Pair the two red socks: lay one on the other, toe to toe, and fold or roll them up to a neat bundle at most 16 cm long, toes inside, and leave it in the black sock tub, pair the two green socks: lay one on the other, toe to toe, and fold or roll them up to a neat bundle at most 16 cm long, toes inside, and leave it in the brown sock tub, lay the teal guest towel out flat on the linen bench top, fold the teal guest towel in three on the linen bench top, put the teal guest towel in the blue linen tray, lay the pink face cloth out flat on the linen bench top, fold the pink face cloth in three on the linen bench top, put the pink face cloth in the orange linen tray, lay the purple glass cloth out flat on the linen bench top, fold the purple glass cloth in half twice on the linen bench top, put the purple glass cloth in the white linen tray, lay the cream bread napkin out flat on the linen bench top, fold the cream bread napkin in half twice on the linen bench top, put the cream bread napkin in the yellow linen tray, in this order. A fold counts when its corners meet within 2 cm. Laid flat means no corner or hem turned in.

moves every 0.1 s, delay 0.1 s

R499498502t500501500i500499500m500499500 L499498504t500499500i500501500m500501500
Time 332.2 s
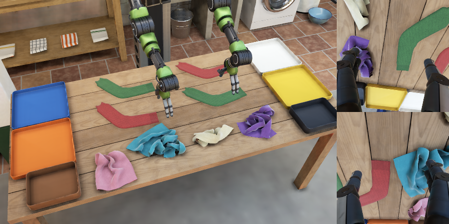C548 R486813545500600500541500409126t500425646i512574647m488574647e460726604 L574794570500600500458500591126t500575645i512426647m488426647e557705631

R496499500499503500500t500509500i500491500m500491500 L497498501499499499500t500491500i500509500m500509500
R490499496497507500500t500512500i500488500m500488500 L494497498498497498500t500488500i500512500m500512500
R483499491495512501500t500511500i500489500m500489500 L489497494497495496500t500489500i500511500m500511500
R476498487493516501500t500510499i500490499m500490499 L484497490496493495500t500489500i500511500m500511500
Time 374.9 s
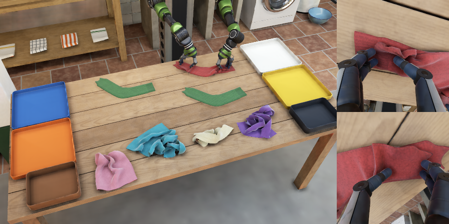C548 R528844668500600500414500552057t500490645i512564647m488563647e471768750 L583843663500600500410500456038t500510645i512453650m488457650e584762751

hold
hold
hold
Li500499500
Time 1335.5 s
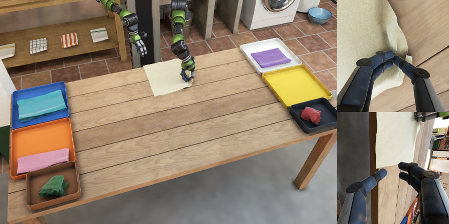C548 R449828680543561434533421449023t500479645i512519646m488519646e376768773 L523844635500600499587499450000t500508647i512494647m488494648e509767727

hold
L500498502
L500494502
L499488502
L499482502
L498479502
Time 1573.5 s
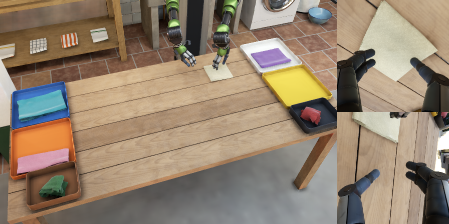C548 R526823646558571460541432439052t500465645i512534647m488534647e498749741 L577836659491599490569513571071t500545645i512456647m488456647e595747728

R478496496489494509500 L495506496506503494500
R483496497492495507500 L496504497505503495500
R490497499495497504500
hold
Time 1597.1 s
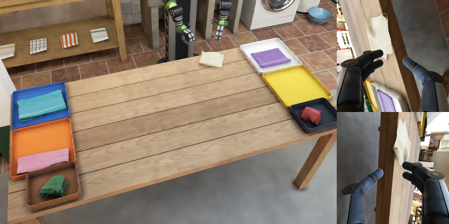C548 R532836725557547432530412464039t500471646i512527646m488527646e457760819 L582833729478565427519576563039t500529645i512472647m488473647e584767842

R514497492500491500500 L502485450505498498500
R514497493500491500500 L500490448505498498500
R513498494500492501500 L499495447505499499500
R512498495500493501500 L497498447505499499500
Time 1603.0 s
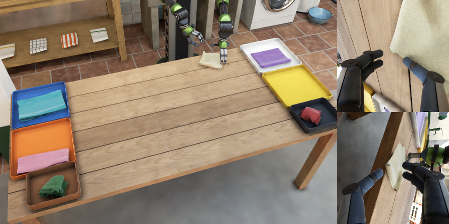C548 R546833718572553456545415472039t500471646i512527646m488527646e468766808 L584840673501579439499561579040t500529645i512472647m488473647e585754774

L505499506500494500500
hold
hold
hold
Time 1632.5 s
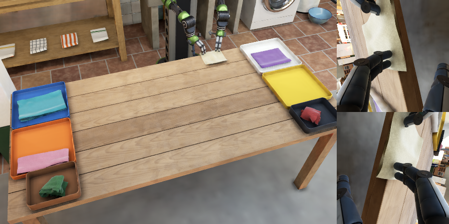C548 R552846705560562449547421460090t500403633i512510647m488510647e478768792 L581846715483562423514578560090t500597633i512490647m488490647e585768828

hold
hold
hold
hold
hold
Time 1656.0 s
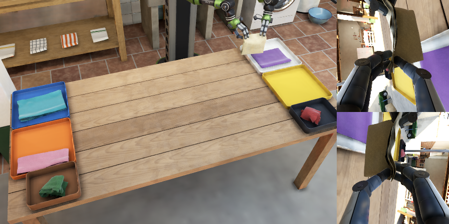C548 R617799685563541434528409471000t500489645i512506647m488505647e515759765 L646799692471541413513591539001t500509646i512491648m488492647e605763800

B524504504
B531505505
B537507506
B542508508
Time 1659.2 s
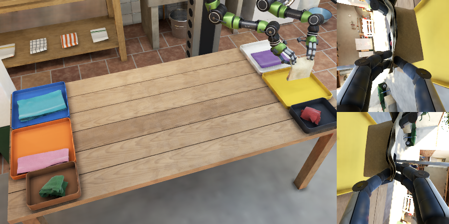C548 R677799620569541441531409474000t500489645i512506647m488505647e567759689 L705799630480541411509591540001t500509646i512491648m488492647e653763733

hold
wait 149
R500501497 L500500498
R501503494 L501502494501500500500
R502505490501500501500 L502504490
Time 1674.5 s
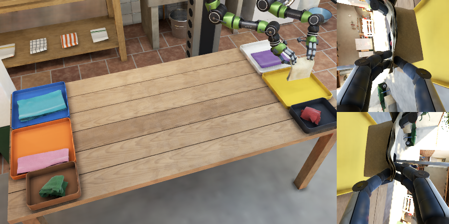C548 R677799620569541441531409474000t500489645i512506647m488505647e567759689 L705799630480541411509591540001t500509646i512491648m488492647e653763733

R502507487 L503506487502500499500
R503509485502499502500 L504509486
R504512483502499502500 L504511484502499499500
R504515482502500502500 L505514483503499499500
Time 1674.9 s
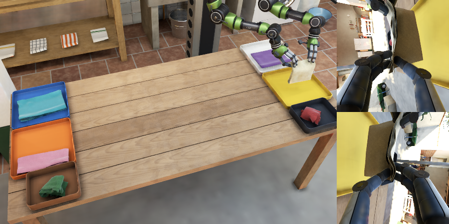C548 R678801616569542441532409473000t500489645i512506647m488505647e570757687 L707801626480542412509591541001t500509646i512491648m488492647e655762730

R504518483502500503500 L505518483504499499500
R504521484503500503500 L505521484504499498500
R504523485504500504500 L504523486505500498500
R502524488504500504500 L503523489505500498500
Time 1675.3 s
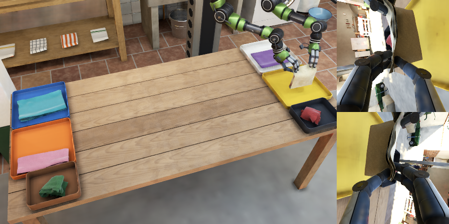C548 R681807611568546442535411471000t500489645i512506647m488505647e575752682 L709807620481545413509589545001t500509646i512491648m488492647e659759724

R500523492504500504500 L502522493506500499500
R498522499504500504500 L500521499506499499500
R496520504504500505500 L498519504506499498500
R495518510504500505500 L495518510506500498500
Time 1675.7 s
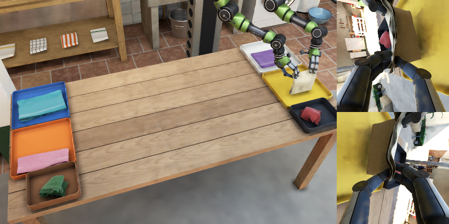C548 R682815607566551444539414467000t500489645i512506647m488505647e581747677 L710815617482551416510586550001t500509646i512490648m488492647e661756720

R493517515503500505500 L494516515505500498500
R493515518503500504500 L493515517505500499500
R492515519503500504500 L494515518505500499500
R492515519504500504500 L494515518505500498500
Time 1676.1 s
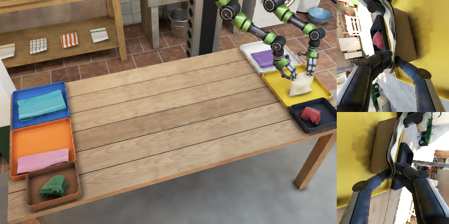C548 R680821611563556446543417464000t500489645i512506647m488505647e583746677 L709821621483556419512583555001t500509646i512491648m488492647e660757721

R492516518504500504500 L494516517506500498500
R492517517504500504500 L493516517506500498500
R492517517504500505500 L494516516506500499500
R493516517504499505500 L494516517506500499500
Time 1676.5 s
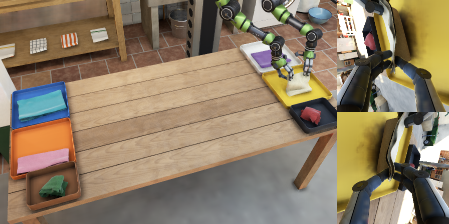C548 R678827617561561449546421460000t500489645i512506647m488505647e583746678 L707826626483561423513579560001t500509646i512490648m488492647e658759723

R493517517504500505500 L494517516505500499500
R493517516503500504500 L494518516505500498500
R493518515503500504500 L494518515505500498500
R493517514503500504500 L494516514505500498500
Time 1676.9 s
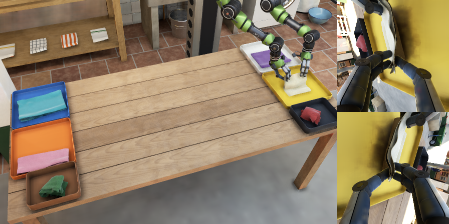C548 R677833622557566451550425457000t500489645i512506647m488505647e585745679 L705832631484566426514575564001t500509646i512491648m488492647e657760725

R494515513504500504500 L495515512505500499500
R495513511504500504500 L496513510505500499500
R495510509 L497511509504499499500
R496505506502500502500 L498507506503500499500
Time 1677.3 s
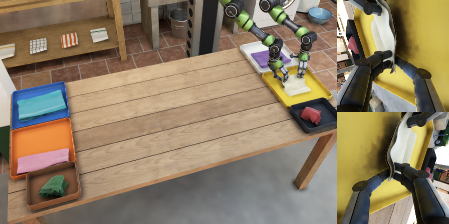C548 R676838626555570454553429455000t500489645i512506647m488505647e589741678 L703838635485570430515572568001t500509646i512491648m488492647e656760725

R496502504 L498503504
hold
hold
hold
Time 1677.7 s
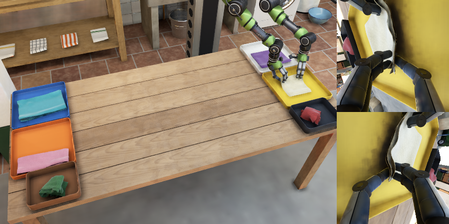C548 R675840627553572455554430453000t500489645i512506647m488505647e592737677 L703840637485572432515570570001t500509646i512491648m488492647e655760725

hold
hold
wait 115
R497497501
Rt500504498i500497498m500498498 Lt500494497i500506498m500505498
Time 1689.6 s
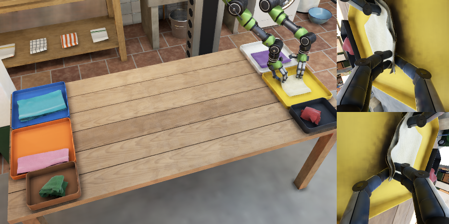C548 R675840627553572455555430453000t500489645i512506647m488505647e593737676 L703840637485572432515570570001t500509646i512491648m488492647e655760725

R497496501t500497499i500505499m500507499 Lt500503499i500497499m500496499
Rt500492500i500512499m500513500 L499499501t500510499i500491499m500490499
Rt500491501i500512500m500514501 Lt500511499i500490499m500489499
Rt500493501m500509501
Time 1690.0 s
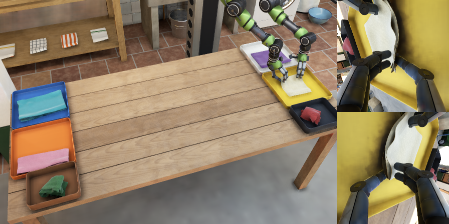C548 R675840627553572455555430453011t500484645i512513646m488513646e591739677 L703840637485572432515570570011t500515645i512486647m488487646e655760725

Lt500504500
Lt500501500i500499500
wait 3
R498498502
hold
R497498502
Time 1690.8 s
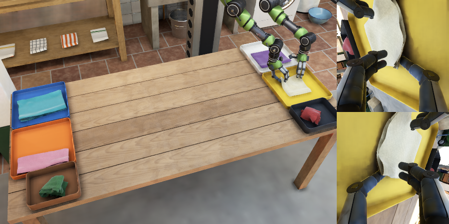C548 R675840627553572455555430453023t500479646i512519647m488519647e590740677 L703840637485572432515570570023t500521645i512481646m488480646e655760725

hold
hold
R498498501
hold
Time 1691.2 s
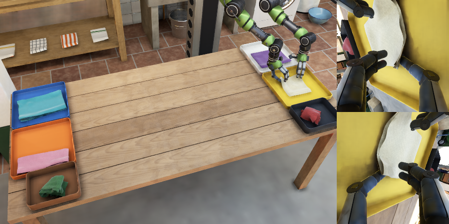C548 R675839627553572455555430453023t500479646i512519647m488519647e590741678 L703840637485572432515570570023t500521645i512481646m488480646e655760725

hold
R497498504 L498498504
R495498507500500501500 L498498508
R493498512 L497498513501499500500
R491497514 L496498517
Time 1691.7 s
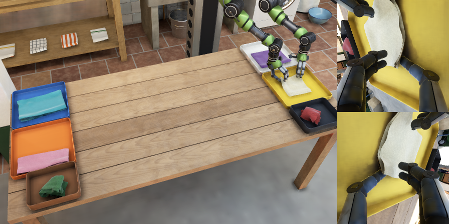C548 R674839628553572455555431453023t500479646i512519647m488519647e588742679 L703840638485572432515570570023t500521645i512481646m488480646e655761726

R489497517501500501500 L496497518501500499500
R489496517 L496496519
R490493516500500499500 L497492518
R491490514499500498500 L497490517499500500500
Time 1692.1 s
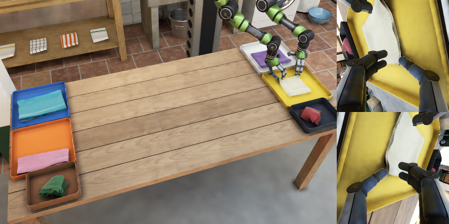C548 R671839633552573456556432453023t500479646i512519647m488519647e582749684 L702839644486573433515569571023t500521645i512481646m488480646e652763730

R492487511498500497500 L499486513497500501500
R492485508497500497500 L499484511496500501500
R493483506497500497500 L499482508496500501500
R494482505497500497500 L499482507496500501500
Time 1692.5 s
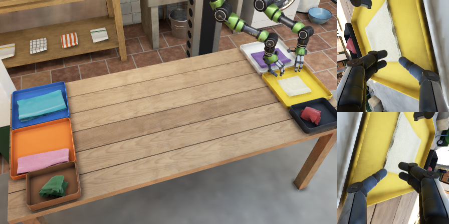C548 R669835637554571454554429454023t500479646i512519647m488519647e575755688 L702835648485571431515571569023t500521645i512481646m488480646e649765735

R495482505498500497500 L499482505496500501500
R496484504498500497500 L499484504
R497486503 L499486503
R498489502 L499489501498500500500
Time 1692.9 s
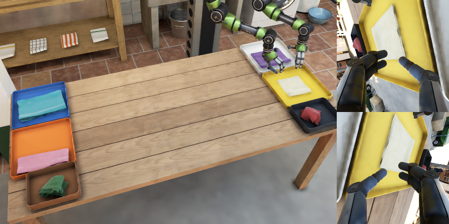C548 R668829638556568453552427456023t500479646i512519647m488519647e569758691 L702829649485568428514573566023t500521645i512481646m488480646e647766738

R499493501499500499500 L500492501
hold
hold
hold
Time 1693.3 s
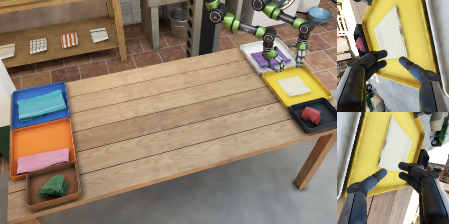C548 R668827638557567452551426457023t500479646i512519647m488519647e568759692 L702827649485567427514574565023t500521645i512481646m488480646e647766739

L499499500
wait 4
R499500500
hold
hold
hold
R495492501499500499500t500496500i500504500m500504500 L498491503499499500500t500505500i500495500m500495500
R489483502498501498500t500488500i500512500m500513500 L498483505498498501500t500513500i500486500m500487500
R482473503497501497500t500480500i500520500m500521500 L497472508496497501500t500521500i500479500m500479500
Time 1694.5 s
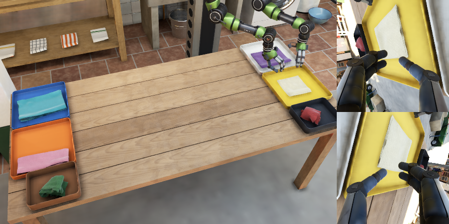C548 R668827638557567452551426457024t500479646i512520647m488520647e568759692 L702827649485567427514575565024t500522645i512480647m488480646e647766739

R476465504497502496500t500475500i500525500m500526500 L496465510495496501500t500525500i500474500m500475500
R471462503496502496500t500473500i500527500m500527500 L494462511494496501500t500527500i500473500m500473500
R467462502496503496500t500473500i500528500m500528500 L493462512494495501500t500527500i500473500m500472500
R464465500496504496500t500473499i500528499m500527499 L492465512495494501500t500524500i500473499m500476500
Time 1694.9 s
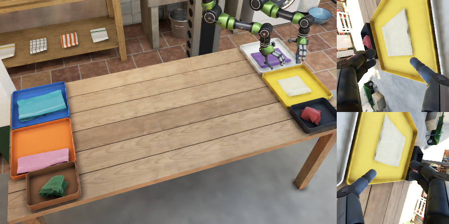C548 R661817639558563449547422458076t500453646i512545647m488546647e559763696 L701817652487563423511578562078t500548646i512453647m488453647e643767743

R462467499497504497500t500483500i500519499m500516500 L490467512496492500500t500515500i500481499m500485500
R459470497497505497500t500489499i500511499m500510499 L488469511497491500500t500510499m500490499
R458472497498505498500 L485471511497491500500m500495500
R456474496498505498500i500501500 L483473509497492500500
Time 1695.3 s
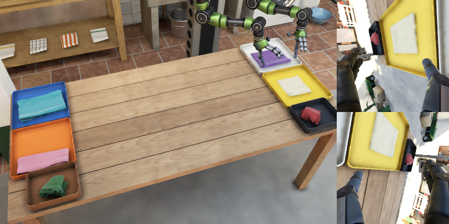C548 R650807638559559445543419459126t500427646i512573646m488572647e548766700 L699806656494559420505580559126t500572646i512426646m488429647e638768748

R456475495498505498500m500501500 L481475508497492500500t500501500
R455478495498505498500 L479477507497492500500
R454480494498505498500 L477479507497492500500
R453482493498505498500 L476482507497492500500
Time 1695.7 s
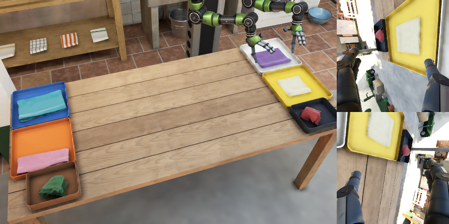C548 R636799636557557440539418459126t500424645i512574646m488574647e538768705 L694798658501557418500582557126t500575645i512426646m488426647e632768753

R453484492498505499500 L475484507497492500500
R455487493498504499500 L476487506497493500500
R458490493498504499500 L478490504498493500500
R465493494498503499500 L481493503498495500500
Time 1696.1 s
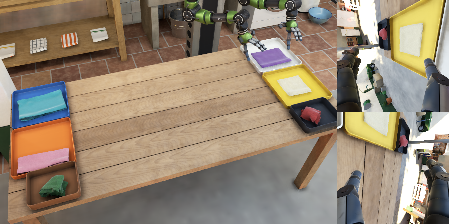C548 R621793633555555437535416458126t500424645i512574646m488574647e529768710 L686793660509554417495584554126t500575645i512426646m488426647e626768760

R473496495 L485495502498496500500
R483498497 L490497502
R492498499499501500500
hold
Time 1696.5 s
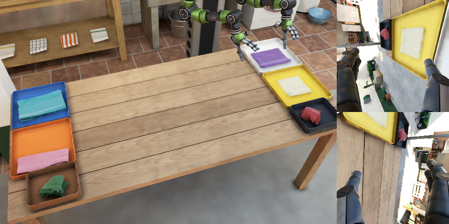C548 R612792631554553435534415459126t500424645i512574646m488574647e524768714 L681791660513553416492585552126t500575645i512426646m488426647e623768764

hold
hold
hold
hold
B495500500
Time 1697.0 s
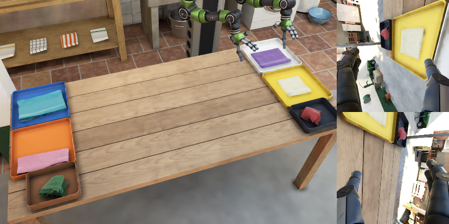C548 R611791631553553434534415459126t500424645i512574646m488574647e523768715 L681791661513553416492585552126t500575645i512426646m488426647e623768764

B486500500
B476500500
B467499500
B458499500
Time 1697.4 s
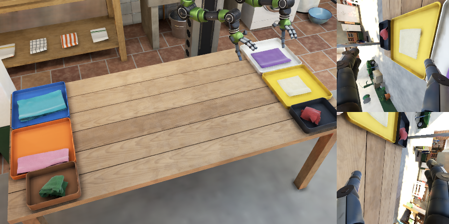C548 R609792635553553434534415459126t500424645i512574646m488574647e521768720 L679792665513553416492585552126t500575645i512426646m488426647e621768770

L498498502500500500500 B450499500
B444499500
B440499500
B436499500
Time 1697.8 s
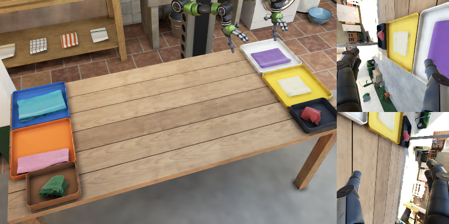C548 R599791656553553434534415459126t500424645i512574646m488574647e511768739 L669791685513553416492585552126t500575645i512426646m488426647e611768789

B434499499
B433499499
B433499500
B435499500
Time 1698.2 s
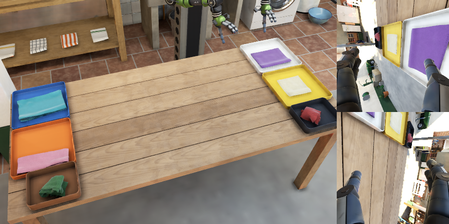C548 R587791681553553434533415459126t500424645i512574646m488574647e499768765 L657791711513553416492585552126t500575645i512426646m488426647e599768814

B439500500
L500500500 B443500500
B450499500
B457499500
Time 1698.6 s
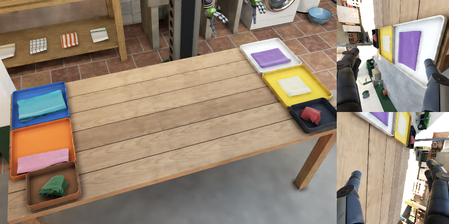C548 R575791707553553434533415459126t500424645i512574646m488574647e488768790 L645791736513553416492585552126t500575645i512426646m488426647e588768839

B466499500
B475500500
B484500500
hold
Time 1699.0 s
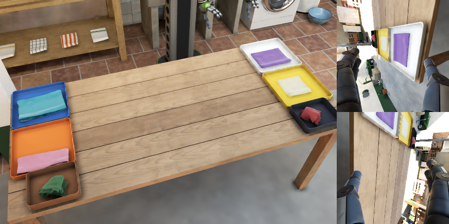C548 R568791721553553434533415459126t500424645i512574646m488574647e481768804 L638790750513553416492585552126t500575645i512426646m488426647e581768853

hold
hold
hold
hold
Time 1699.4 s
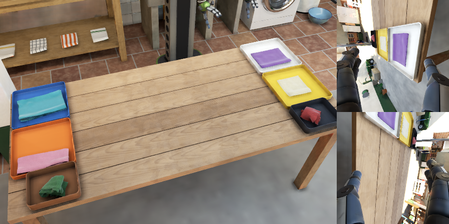C548 R568792722553553434533415459126t500424645i512574646m488574647e480768805 L638791751513553416492585552126t500575645i512426646m488426647e581768855

hold
hold
hold
hold
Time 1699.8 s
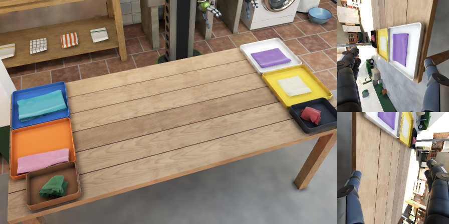C548 R568791722553553434533415459126t500424645i512574646m488574647e480768805 L638791751513553416492585552126t500575645i512426646m488426647e580768855

hold
hold
hold
hold
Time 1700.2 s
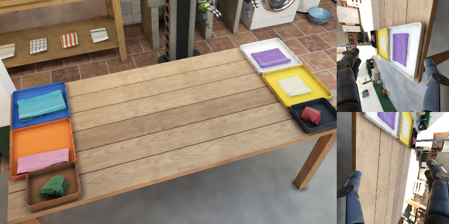C548 R568792722553553434533415459126t500424645i512574646m488574647e481768805 L638791751513553416492585552126t500575645i512426646m488426647e581768855

hold
hold
hold
hold
